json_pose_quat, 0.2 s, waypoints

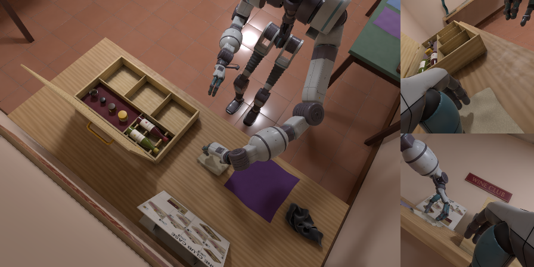R 522 -117 854, 74 19 -64, 62 16 77, 60, tips 21 18 153, 30 98 155, 6 98 155. L 852 129 864, 0 0 -100, 1 100 0, 63, tips 21 -16 153, 30 -99 154, 6 -100 155. Base. Camera 1326 247 2197, -36 -18 -91, -60 80 8
{"right": {"position": [0.522, -0.117, 0.854], "rotation": [0.259, 0.555, 0.716, 0.335], "gripper": 0.060, "thumb": [0.021, 0.018, 0.153], "index": [0.030, 0.098, 0.155], "middle": [0.006, 0.098, 0.155]}, "left": {"position": [0.852, 0.129, 0.864], "rotation": [0.000, 0.007, 1.000, 0.001], "gripper": 0.063, "thumb": [0.021, -0.016, 0.153], "index": [0.030, -0.099, 0.154], "middle": [0.006, -0.100, 0.155]}, "base": [0.000, 0.000, 0.000]}

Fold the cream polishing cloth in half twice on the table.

{"right": {"position": [0.523, -0.117, 0.854], "middle": [0.006, 0.097, 0.155]}, "left": {"position": [0.852, 0.127, 0.847], "rotation": [-0.001, 0.006, 1.000, -0.002], "thumb": [0.021, -0.017, 0.153], "middle": [0.006, -0.100, 0.154]}, "base": [0.001, 0.000, 0.000]}
